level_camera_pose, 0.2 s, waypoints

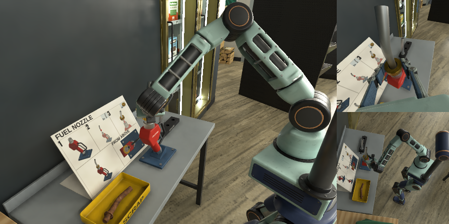R -83 437 799, -12 58 80, 99 -1 16, 53. Camera 720, 0 47 88, 100 0 0
R479609450488558580599499516053

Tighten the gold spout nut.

R478609450514558580598500483040
